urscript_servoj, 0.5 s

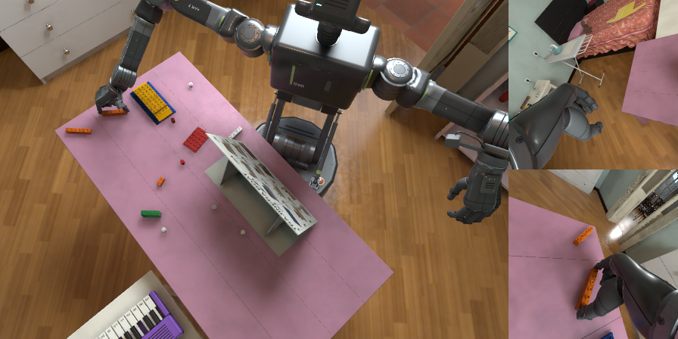R joints 69 104 -101 91 47 -37 86, 271 -720 23, 0 -1 -100, 42 -91 1, 63, tips 15 -7 124, 15 98 126, 6 44 72, -10 40 64, -21 39 57. L joints 94 80 -39 112 81 -108 39, 389 428 409, 0 0 -100, -97 -25 0, 26, tips 15 -26 124, 21 -67 126, 4 -67 125, -12 -68 122, -28 -70 109. Torso joints 220. Base. Camera 776 15 1223, -35 -10 -93, -33 94 3
servoj([1.2042, 1.8159, -1.7595, 1.5960, 0.8232, -0.6523, 1.5067]) # right
rq_move(88) # right
set_thumb([0.015, -0.007, 0.124]) # right
set_index([0.015, 0.098, 0.126]) # right
set_middle([0.006, 0.044, 0.072]) # right
set_ring([-0.010, 0.040, 0.064]) # right
set_little([-0.021, 0.039, 0.057]) # right
servoj([1.6385, 1.3918, -0.6819, 1.9552, 1.4149, -1.8880, 0.6776]) # left
rq_move(186) # left
set_thumb([0.015, -0.026, 0.124]) # left
set_index([0.021, -0.067, 0.126]) # left
set_middle([0.004, -0.067, 0.125]) # left
set_ring([-0.012, -0.068, 0.122]) # left
set_little([-0.028, -0.070, 0.109]) # left
set_torso([0.220])
set_base([0.000, 0.000, 0.0000])

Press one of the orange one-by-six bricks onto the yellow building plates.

servoj([1.2481, 1.8821, -1.6830, 1.6476, 0.9159, -0.7361, 1.3677]) # right
rq_move(130) # right
set_thumb([0.017, 0.032, 0.125]) # right
set_index([0.016, 0.065, 0.128]) # right
set_middle([0.006, 0.044, 0.067]) # right
set_ring([-0.010, 0.040, 0.059]) # right
set_little([-0.021, 0.040, 0.054]) # right
set_ring([-0.012, -0.069, 0.122]) # left
